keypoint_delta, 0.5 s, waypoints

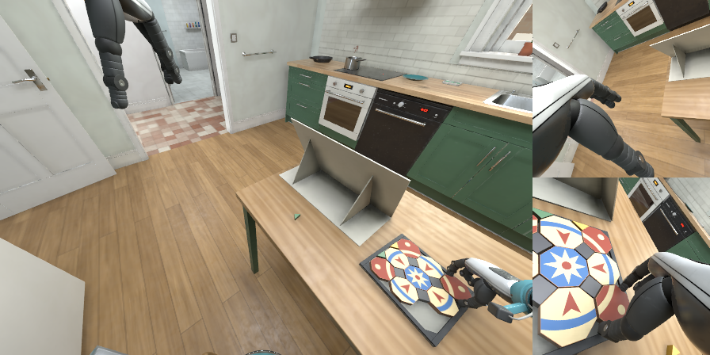R 491 513 154, 0 100 0, 29 0 96, 36, tips 15 11 124, 15 80 125, 6 45 63. L -169 72 284, 0 100 0, -19 0 -98, 96, tips 15 12 123, 21 -106 124, 4 -106 125. Base. Camera 541, 0 67 75, 100 0 0

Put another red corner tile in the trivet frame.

R500494500498500495501500505t500496500i500504500m500500500 L500500500 B500500500
